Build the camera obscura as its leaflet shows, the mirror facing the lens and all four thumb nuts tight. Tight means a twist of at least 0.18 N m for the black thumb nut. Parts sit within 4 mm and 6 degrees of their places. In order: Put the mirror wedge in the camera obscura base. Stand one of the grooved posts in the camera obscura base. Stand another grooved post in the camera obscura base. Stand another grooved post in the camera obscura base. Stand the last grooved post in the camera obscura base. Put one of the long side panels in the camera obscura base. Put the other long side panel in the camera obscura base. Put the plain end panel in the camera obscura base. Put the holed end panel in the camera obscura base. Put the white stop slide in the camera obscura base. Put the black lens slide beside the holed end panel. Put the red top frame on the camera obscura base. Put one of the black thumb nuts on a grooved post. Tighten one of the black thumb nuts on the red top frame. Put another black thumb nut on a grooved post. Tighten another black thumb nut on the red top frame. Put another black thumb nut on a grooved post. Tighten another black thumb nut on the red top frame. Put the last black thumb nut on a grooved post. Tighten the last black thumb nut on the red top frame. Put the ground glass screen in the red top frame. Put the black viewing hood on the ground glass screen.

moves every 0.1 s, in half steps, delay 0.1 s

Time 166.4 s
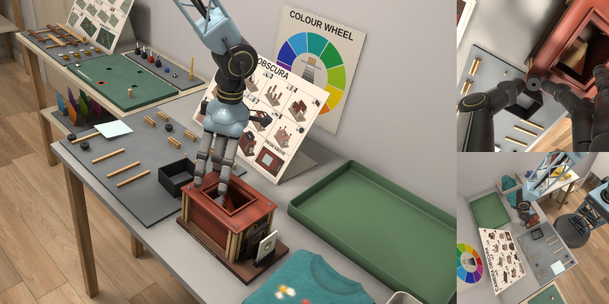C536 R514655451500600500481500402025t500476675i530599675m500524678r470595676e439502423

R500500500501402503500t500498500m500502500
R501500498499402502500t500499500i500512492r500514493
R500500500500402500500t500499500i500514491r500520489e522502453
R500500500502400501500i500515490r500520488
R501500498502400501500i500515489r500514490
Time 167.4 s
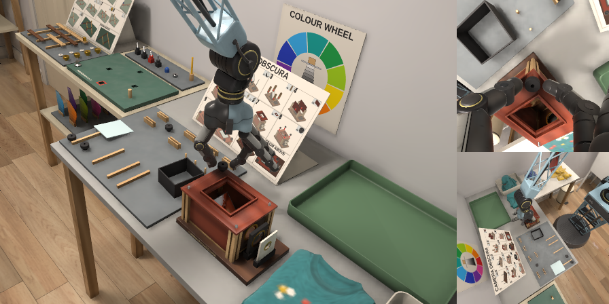C536 R514655450500600499598500522031t500472675i530622660m500526678r470624657e452503398

R501500498501402503500i500503497
R500500500499400502500i500503497
R499500502500402500500i500504496
R498500499500404500500e521520455
R501500498500406500500
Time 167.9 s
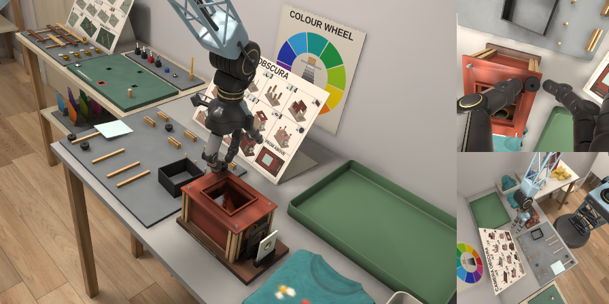C536 R514655450500600500548500588032t500471675i530622660m500526678r470625657e457507388

R501500498500406500500
R500500500502406501500
R500500500500406500500
R500502500500406500500e525530456
R499500502500406500500
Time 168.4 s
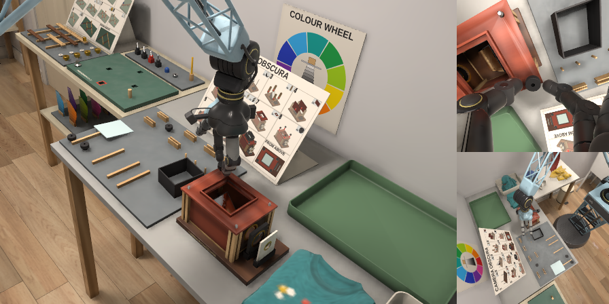C536 R514655450500600500461500592032t500471675i530622660m500526678r470625657e462512377

R502500501500408500500
R500500500500410500500
R500502500500410500500e523534462
R500500500500410500500
R500500500500410500500
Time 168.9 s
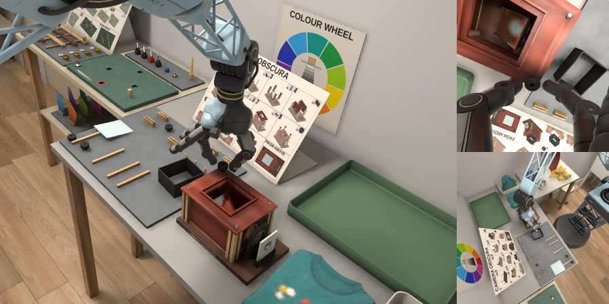C536 R514655450500600500402500520032t500471675i530622660m500526678r470625657e470522364

R499500502500410500500e519536467
R499500502500412500500
R500502500500414500500
R499500502500412500500e516536472
R498500499500412500500
